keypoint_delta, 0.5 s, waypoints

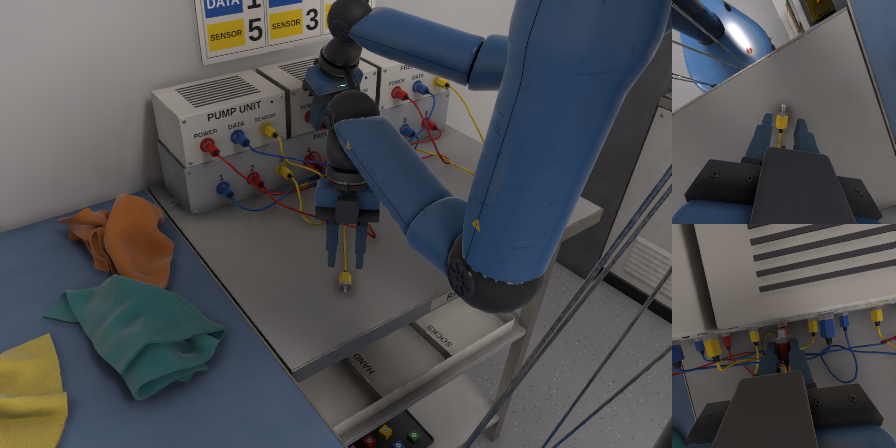R -18 480 996, -21 93 30, 82 0 57, 18. L 26 566 686, -1 98 -21, -100 0 8, 32. Base. Camera 629, 1 59 81, 100 -2 0

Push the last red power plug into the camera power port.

R494501509516499511486499490 L500500500 B500500500
